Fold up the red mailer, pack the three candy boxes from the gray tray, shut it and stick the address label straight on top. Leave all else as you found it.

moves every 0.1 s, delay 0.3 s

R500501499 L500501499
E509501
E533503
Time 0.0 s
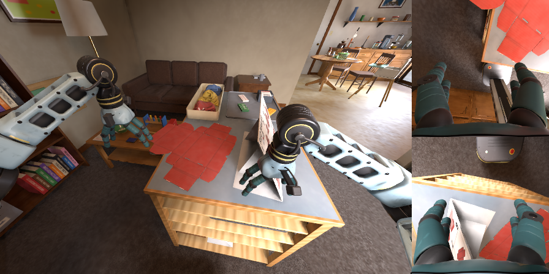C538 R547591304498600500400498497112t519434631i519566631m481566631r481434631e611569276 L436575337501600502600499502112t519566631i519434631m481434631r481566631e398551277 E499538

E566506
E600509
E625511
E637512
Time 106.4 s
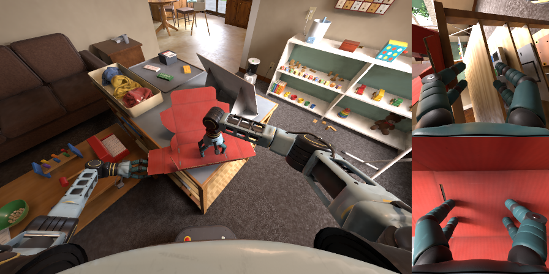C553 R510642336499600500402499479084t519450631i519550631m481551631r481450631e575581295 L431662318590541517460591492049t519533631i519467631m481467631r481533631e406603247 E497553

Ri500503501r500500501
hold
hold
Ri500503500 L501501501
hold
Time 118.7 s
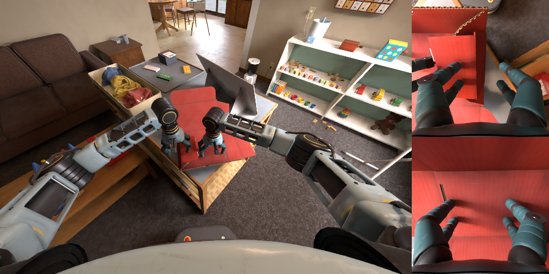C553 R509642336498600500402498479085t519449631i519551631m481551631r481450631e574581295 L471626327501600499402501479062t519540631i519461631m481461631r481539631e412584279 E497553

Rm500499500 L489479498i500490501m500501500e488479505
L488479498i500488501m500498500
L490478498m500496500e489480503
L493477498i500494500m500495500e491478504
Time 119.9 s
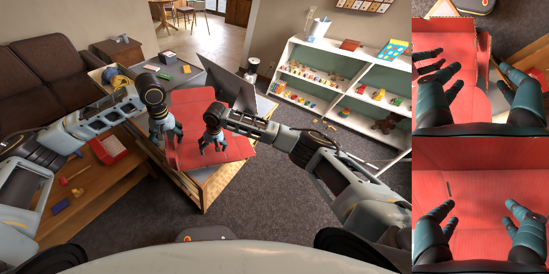C553 R510634335498600500402498479085t518449631i519550631m481550631r481449632e576578295 L466605325499600499402499480064t519540631i519460631m481461631r481539631e405566281 E497553

R500486499
hold
hold
hold
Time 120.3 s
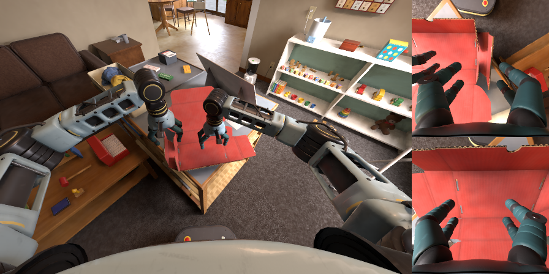C553 R510622335498600500402498479085t519449631i519550631m481551631r481449631e577574297 L466603325499600499402499480063t519540631i519460631m481461631r481539631e405563282 E497553

hold
hold
L500501498
L499501498
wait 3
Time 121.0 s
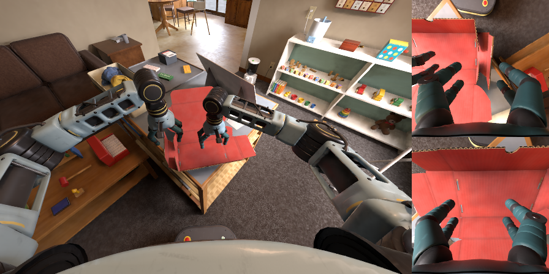C553 R510622335498600500402498479085t519449631i519550631m481551631r481449631e577573298 L466603325499600499402499480063t519540631i519460631m481461631r481539631e405563282 E497553

B500499500
B501491503
L501500499 B504477509
B507462516
B509450520
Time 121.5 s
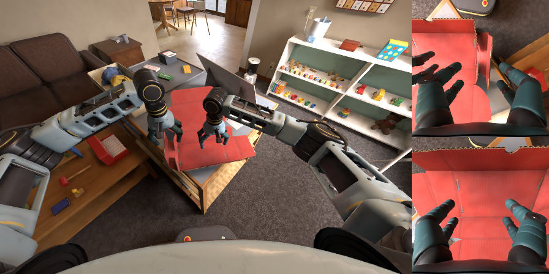C553 R510622335498600500402498479085t519449631i519550631m481551631r481449631e577573298 L466603325499600499402499480063t519540631i519460631m481461631r481539631e404564282 E497553

B510444521
B510446520
B508454518
B506466514
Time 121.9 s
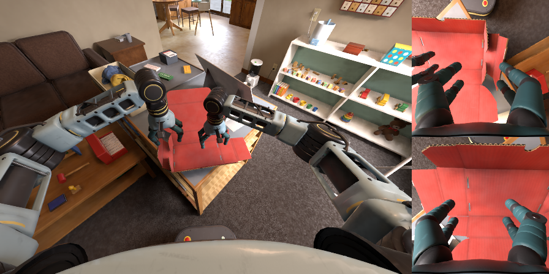C553 R511622336499600500402499479085t519449631i519550631m481551631r481449631e579573298 L467603325500600499402499480063t519540631i519460631m481461631r481539631e406563283 E497553

B503482508
hold
hold
hold
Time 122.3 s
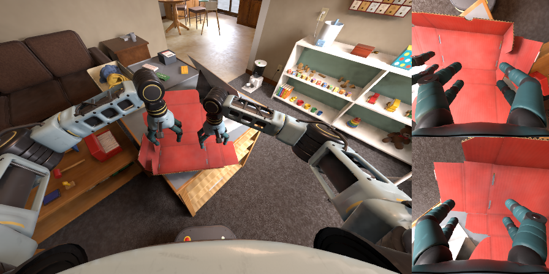C553 R509622335498600500402498479085t519449631i519550631m481551631r481449631e575573297 L465603325499600499402499480063t519540631i519460631m481461631r481539631e403563282 E497553

hold
hold
R504501498499503502500t500492500i500509500m500508500r500492500 L502503499t500509500i500491500m500491500r500509500
R504501496497506503500t500480497i500521497m500520497r500480497 L501506498t500511500i500489500m500489500r500511500
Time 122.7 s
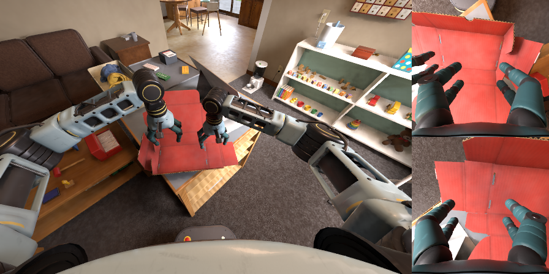C553 R510621335499600500402499479085t519449631i519550631m481551631r481449631e578573298 L466603325500600499402499480063t519540631i519460631m481461631r481539631e405563282 E497553

R505501495494511505500t500470489i500531489m500531489r500469489 L501510497500501500500
R508501494492515507500t500466483i500536482m500536482r500464482 L502513497
R510501494491517508500t500476485 L503515498500502500500
R511501493490518509500 L503515498500502500500
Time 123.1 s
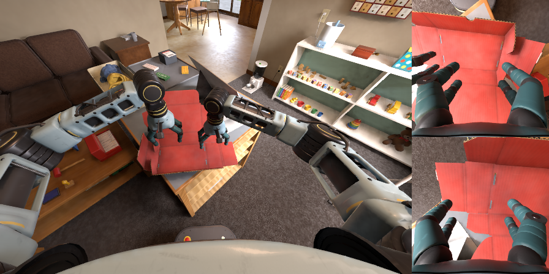C553 R510622335497600499402497482102t519440631i519558631m481558631r481442631e578574297 L466604325499600499402499480076t519547632i519454631m481455631r481545631e404564282 E497553

R510501493490518509500t500496496i500506495m500506495 L503515497
R509502493490518509500 L502515497500502500500
R509502493490518509500 L501516497
R510502493491518509500 L501516497500502500500
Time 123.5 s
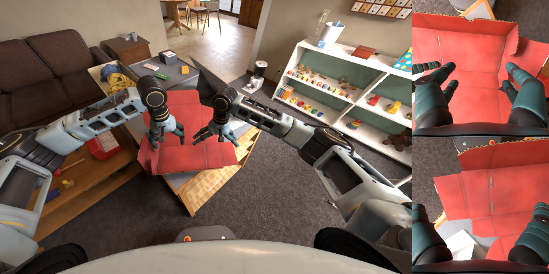C553 R513622333488599490401488500112t519407614i519592615m481592615r481409615e582576295 L467608324499600499402499481084t519550631i519450631m481450631r481550631e405566282 E497553

R509502493491518509500 L502516497
R510502493490518509500 L502516497501502500500
R509502494490517509500 L502516498
R508502494490517509500 L501516498500502500500
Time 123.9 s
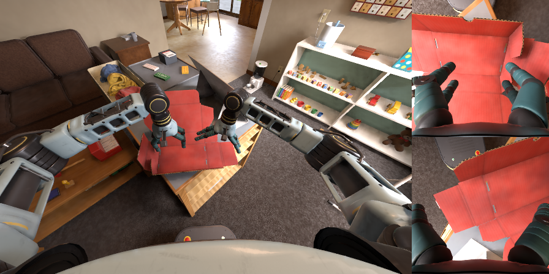C553 R515622331475595483405479523112t519407614i519594613m481594613r481407614e588579291 L467613324499600498401499483084t519550631i519450631m481450631r481550631e405568281 E497553

R508502494490518508500 L501516499
R508502494490518508500 L501516498500502500500
R508502494490518509500 L501516498
R508503494491518509500 L501516498501502500500
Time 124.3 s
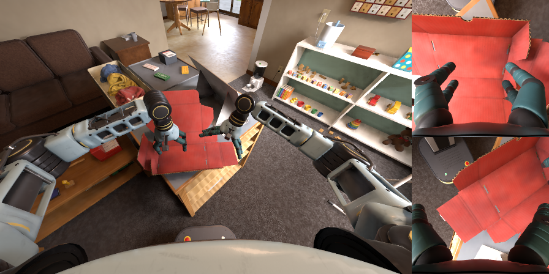C553 R518622329461590479414473544112t519407614i519594613m481594613r481407614e593582287 L468618323499600499401499485084t519550631i519450631m481450631r481550631e405570280 E497553

R507504494491518509500 L500516499
R507505495491518509500 L501516499500502500500
R507506495490518509500 L500516499
R507508495490518509500 L500516499
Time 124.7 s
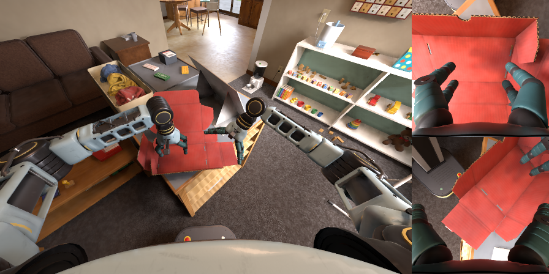C553 R521623327449583479428472564112t519407614i519594613m481594613r481407614e598584281 L468623323499600499401499487084t519550631i519450631m481450631r481550631e405572280 E497553

R507508496490518509500 L500516499500501500500
R507510496490517509500e514502482 L500516498
R507511496491517509500 L500515498
R507512496491518509500 L499515499
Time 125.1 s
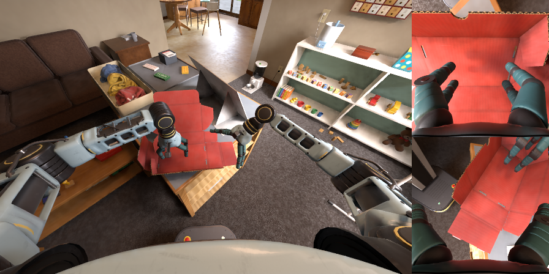C553 R523624326437575482446474580112t519407614i519594613m481594613r481407614e603586275 L468629323499600499401499489084t519550631i519450631m481450631r481550631e406573279 E497553

R507513497491518509500 L500515499
R507514497490518509500 L500516499
R507515497490518509500 L500516499
R507515497491518509500 L500516499
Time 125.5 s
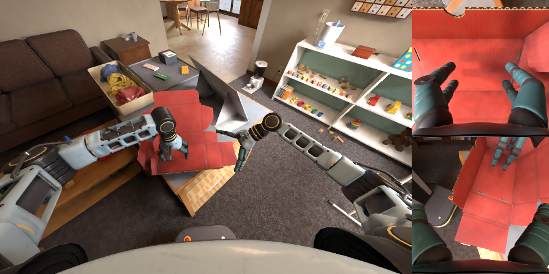C553 R525627325426567488466479592112t519407614i519594613m481594613r481407614e608587269 L468633323499600498401499489084t519550631i519450631m481450631r481550631e406575279 E497553

R506515497491518508500 L500516500
R506515498491518508500 L499515499
R505513498492515507500 L499513499
R504511498494512506500 L499510499
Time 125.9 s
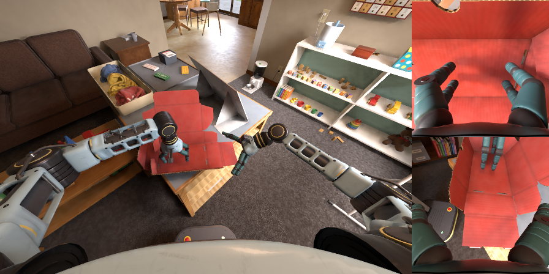C553 R527631325418558497488488599112t519407614i519594613m481594613r481407614e611589262 L468639323499600498401499490084t519550631i519450631m481450631r481550631e407577279 E497553

L499507499
R501504499498504502500
R500502501
Lm500499500
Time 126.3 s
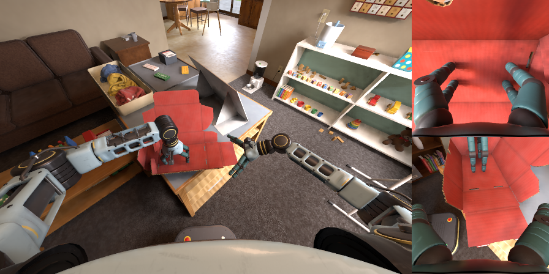C553 R529635325414551507507497600112t519407614i519594613m481594613r481407614e612590257 L468642323499600499401499490085t519551631i519450631m481450631r481550631e407579278 E497553

Li500499500
hold
hold
hold
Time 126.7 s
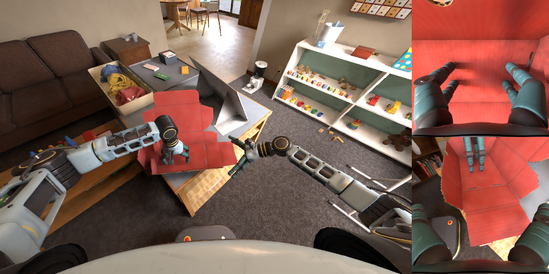C553 R529636325414550509510499599112t519407614i519594613m481594613r481407614e612591256 L468642324499600499401499490085t519551631i519450631m481450631r481550631e407579279 E497553

R497500500
Lm500498500
Lt499499500
hold
R499501500 Li500498501
Lr500501500
hold
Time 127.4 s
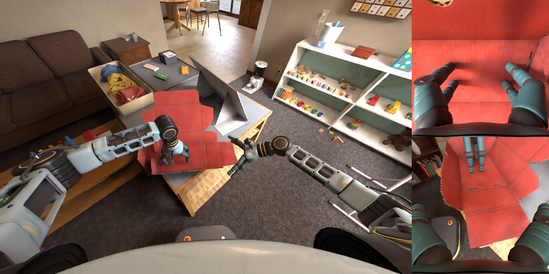C553 R528636325414550509510499599112t519407614i519594613m481594613r481407614e612591256 L468642324499600499401499490085t518551631i519450631m481450631r481550631e407579279 E497553

R497502499 Lt500499500
R492503497 Li500498500m500501500
R485505496
R479506497
R478506500
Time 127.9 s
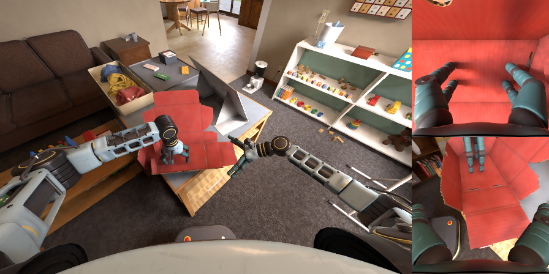C553 R528636325414550509510499599112t519407614i519594613m481594613r481407614e612591256 L468642324500600498401499490085t518551631i519450631m481449631r481550631e407579279 E497553

R481504506
R487503513500502500500
R494501521
R498500526500503500500 Lt501499500
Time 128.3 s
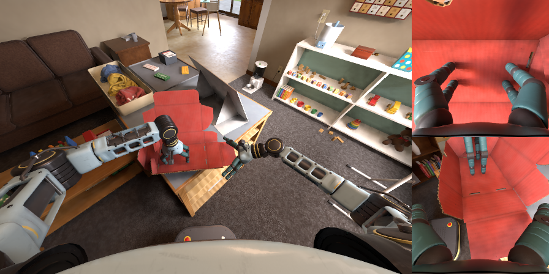C553 R522638325414550509510499599112t519407614i519594613m481594613r481407614e610593257 L468642324500600499401499490085t518551631i519450631m481449631r481550631e407579279 E497553

R500499529
R499500529 Li500498500r500502500
R498500529
R496501525501499499500t500498498
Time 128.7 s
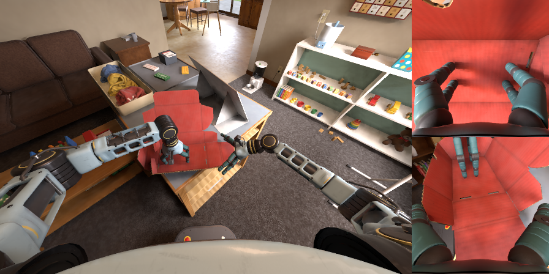C553 R520638331414549511512499599112t519407614i519594613m481594613r481407614e606595261 L468642324500600499401499490084t519550631i519450631m481449631r481550631e407579279 E497553

R494501519501495499500t500497498 Lt500500501
R491501512501490499500
R488502506500487500500
R487502501500486500500 Li500498499
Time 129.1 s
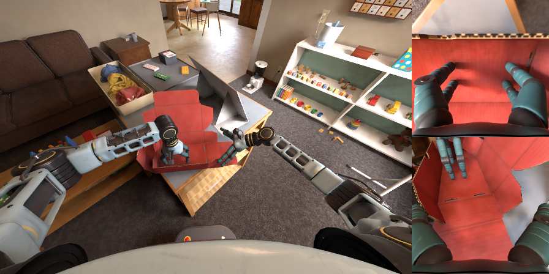C553 R519638340414550511512499599112t519407614i519594613m481594613r481407614e600596267 L468642324499600499401499490084t519550631i519450631m481449631r481550631e407579279 E497553

R487502498500487500500 Lr500499500
R490502497500491499500t499502502
R494502498500495499500 L499507499t499500500i500499500
Rt499503502 Li500501501
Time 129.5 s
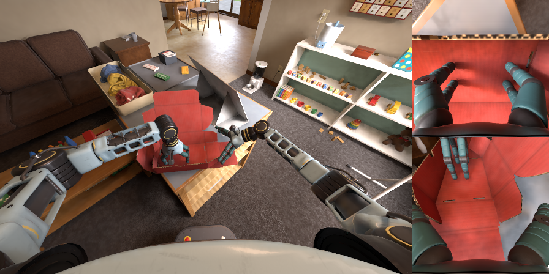C553 R515638342413549498497499600112t519403611i519594613m481594613r481407614e594596274 L468642324499600498401499490084t519550631i519450631m481449631r481552631e407579279 E497553

R498501499t500503502
hold
hold
Rt500497497 Li500502500
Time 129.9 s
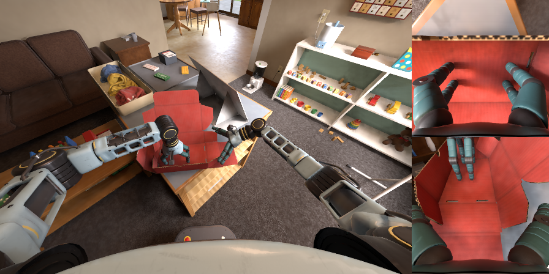C553 R514638341414550492491499600112t518406613i519594613m481594613r481407614e590596277 L468642324499600499401499489086t519551631i519448631m481450631r481551631e407579279 E497553

Rt500496497
Rt500495496
R497502498t500496496
R495502495 Li500502501
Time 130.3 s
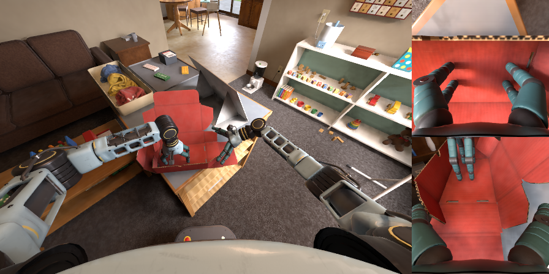C553 R513638341414550492491499600112t518409616i519594613m481594613r481407614e590596277 L468642324499600498401499489086t519551631i519448631m481450631r481551631e407579279 E497553

R492502491 Lt500499500i500503501m500499501r500499500
R490503488501500500500
R488503487
R488502486500499500500t501496496
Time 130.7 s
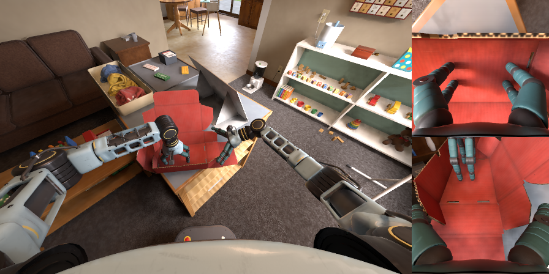C553 R513638340414550492491499600112t518407614i519594613m481594613r481407614e590596277 L468642324499600499401499489086t519551631i519448631m481450631r481551631e407579279 E497553

R486502487t501495495e502500498
R482503487i500496503
R478503489i500494506 Li500503500
R475504489t500496496i500493507
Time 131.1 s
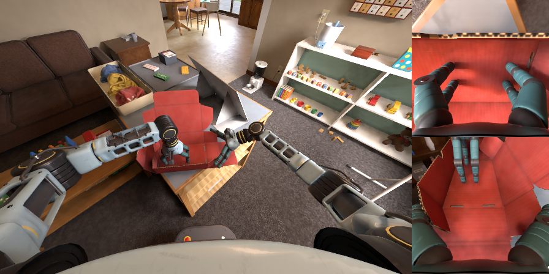C553 R510638336413550494491498600112t519407614i519598609m481594613r481407614e592597274 L468642324500600499401499489086t519551631i519449631m481450631r481551631e407579279 E497553

R476505491i500492507 L499507500500500501500t499498501m500496500
R479507492t500496496 Lm500495500
R483509494i500489510 Li500499500m500494499
R487510494i500489510 Lt500497500
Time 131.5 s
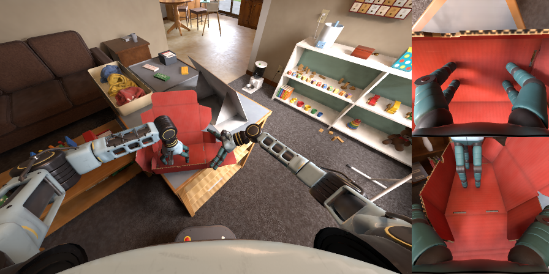C553 R505637335413549496493495600112t519405612i519599608m481594613r481407614e592598274 L467642324500600499401500489084t519552631i519451631m481453632r481551631e406579279 E497553

Rt499500500i500488510 Lm500493499
Lt500496500i500498500m500497499
Rt499502502i500487511 Lm500501500
Rt500502502i500489508 Li500498501r500501500
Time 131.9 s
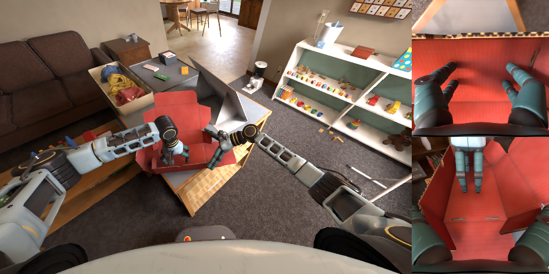C553 R502636334413549498493492599112t519402609i519598609m481594613r481407614e591598274 L468642324499600499401499489084t518552631i519451631m481449631r481550631e406579279 E497553

Rt500502502 Lt500497501i500498501
Rt500502501
Lm500501500
Rt501501500 Li500497500
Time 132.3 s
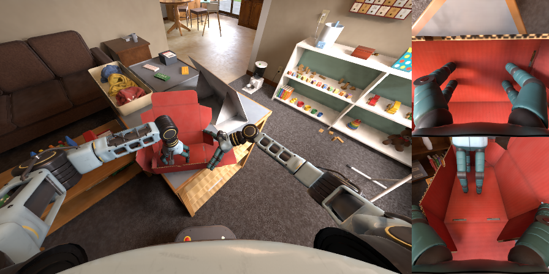C553 R502636334413549496492493599112t518404611i519594613m481594613r481407614e591598274 L468642324499600499401499489083t518550631i519451631m481448631r481550631e407579279 E497553

Rt501497497i500491506
Rt501495496 Li500496500
Rt500494495
Ri500492506
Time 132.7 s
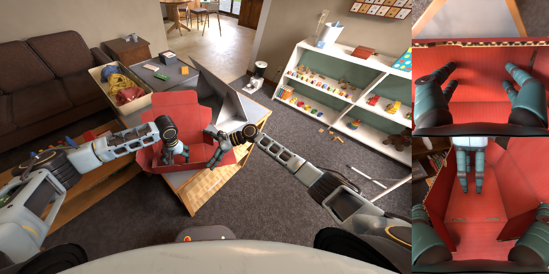C553 R502636334413549496492493599112t518410616i519594613m481594613r481407614e591598274 L468642324500600499401499489083t518550631i519451631m481449631r481551631e407579279 E497553

R496511496r500498498 Li500495500
R499511498t500501501r500497498
R505511501494498500500i500493505
R510510503494498501500r500498498
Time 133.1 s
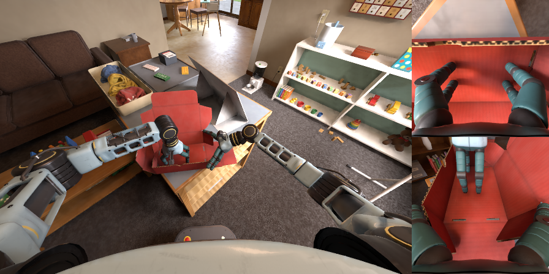C553 R502636334413549497492493599112t519404611i519593614m481594613r481407614e591598274 L468642324499600498401499489083t518550631i519451631m481449631r481551631e407579279 E497553

R514510505493498501500t500501501i500494505
R517510505493499502500t500501501i500495504 Lt500500501
R518509504494500503500i500496503r500501501 Li500499500
R516505505495500506500i500497503 Li500501500
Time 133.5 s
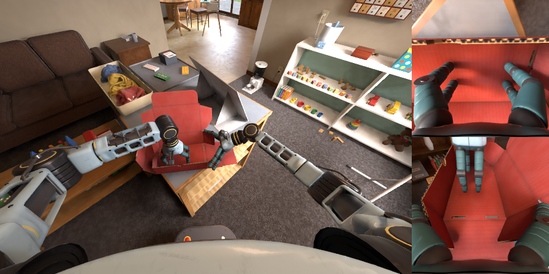C553 R504636335413549495491493599112t519405612i519592615m481594613r481404612e592598274 L468642324499600498401499489085t519549631i519447631m481449631r481551631e408579279 E497553

R513501506497500508500i500503498r500501501 Lt500501500
R512501505498500510500i500506496
R511501504498500511500
R509501501498500511500i500503497 Li500501500
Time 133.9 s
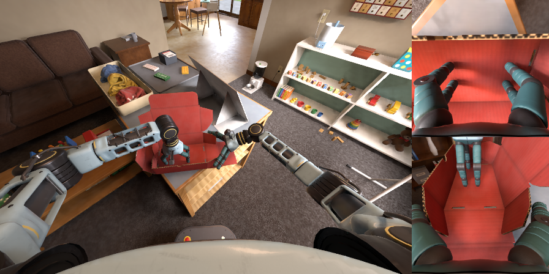C553 R509638336411544492490498599112t519405613i519589618m481594613r481405612e591598274 L468642324499600498401498489085t519550632i519448631m481449631r481551631e407579279 E497553

R506501496499500510500
R503502489499500509500
R501502486500500507500 Lt499500500m500500501
R499503484499500505500 Li500501501
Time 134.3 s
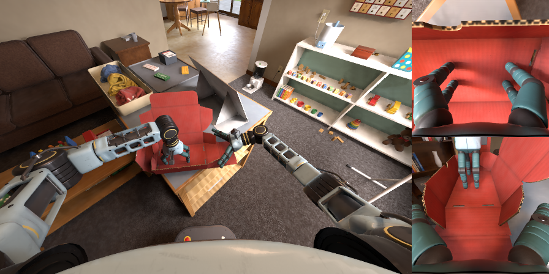C553 R513638337406533491490499599112t519405613i519594613m481594613r481405613e589599274 L468642324499600498401499489086t519550631i519448631m481450631r481551631e407579279 E497553

R498502487500500503500
Lt499500500i500502501
hold
Li500502500
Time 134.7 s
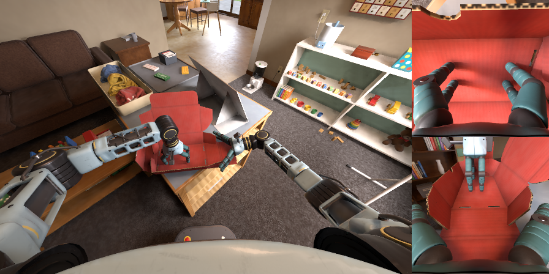C553 R513638333404526491490499600112t519406613i519595613m481594613r481405613e590601270 L468642324499600499401499489086t519550631i519448631m481450631r481551631e407579279 E497553

Lt499500500
hold
Li500502500m500499500
hold
hold
R499502500
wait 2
R500502501500500498500t500512508i500488508m500488508r500512508 Lr500499500
R501501501500500495500t500513509i500486509m500487509r500514509 Li500503501m500499500
R502500502501500491500t500512508m500487509
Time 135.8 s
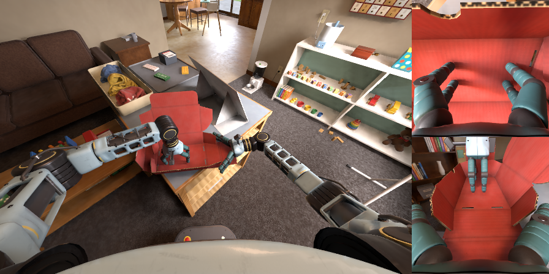C553 R513638331403524491490499600112t519406613i519595613m481594613r481405613e590602268 L468642324499600499401499489085t518551631i519449631m481450631r481551631e407579279 E497553

R502499503501500487500t500511507i500490506m500488508r500511507e514488506
R502499503501500485500t500510506i500489506m500490506r500511507
R502499503502500484500t500509505i500489506m500489506r500512507
R502500503502500484500t500500499i500487507m500486506r500513506
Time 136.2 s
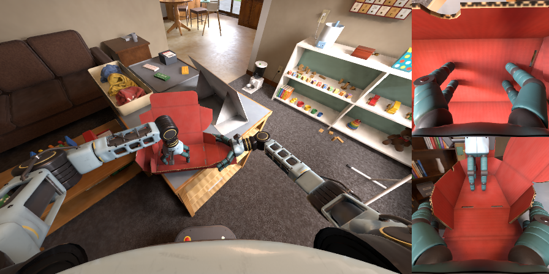C553 R513638332405529491490499600112t519418621i519583621m481583621r481417621e592601269 L468642324499600499401499489085t518551631i519449631m481450631r481550631e407579279 E497553

R502500503502500484500t500497498i500502499m500488504r500512504 Lt500500501r500500501
R501500503501500487500m500490503r500510503
R501500502501500490500m500486501r500513501 Lm500498500
R500500501500500494500m500486501r500514501 Li500503500
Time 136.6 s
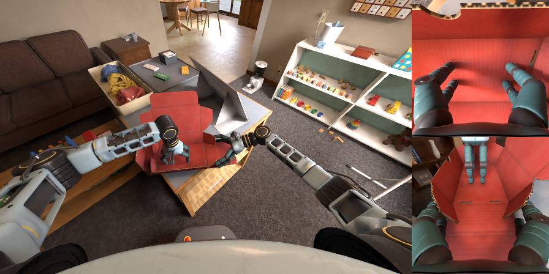C553 R514638333411545492490498600112t519427627i519572627m481570628r481430628e596597271 L468642324500600499401499489085t518551631i519449631m481450631r481551631e407579279 E497553

Rm500488500r500512500 Lt500499500
Rm500488500r500512500 Lt500498500i500505500m500504500r500497500
Rm500489500r500498500 Lt500494501i500510501m500510501r500491501
Rm500488500 Lt500492501i500513501m500513501r500488501
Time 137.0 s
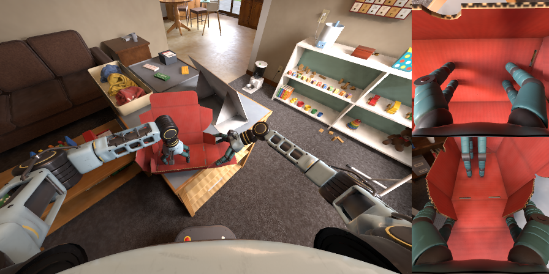C553 R515638333418556493490498600112t519423625i519576625m481555631r481445631e598594273 L468642324499600499401499489085t519551631i519449631m481449631r481551632e407579279 E497553

Rt500504502i500494503m500495500r500507500 Lt500494501i500510501m500510501r500491501
Rt500514506i500478508m500481498r500527499 Lt500496500i500505501m500504501r500495500
Rt500524508i500462510m500468493r500543494 Lt500499500i500501500m500501500r500498500
Rt500525507i500460507m500466491r500541491 Li500500501m500499500r500499500
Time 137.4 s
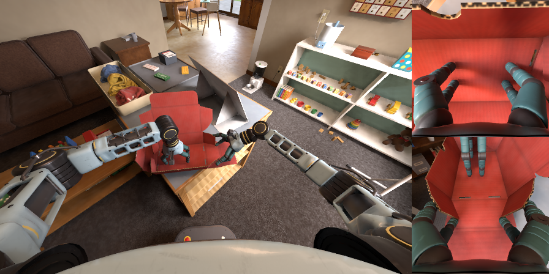C553 R515637334418557493490499600112t519423625i519577625m481542631r481448631e598594273 L468642324499600499401499489082t519550632i519452631m481452631r481549632e407579279 E497553

Rt500529504i500458501m500469488r500535487 Lt499500500i500499500r500501500
Rt500531499i500467495m500478490r500523489 Lt500501500m500498500
Rt500520498i500481495m500490497r500510497 Li500498500
Rt500514495i500490494m500487498r500512498 Lr500502500
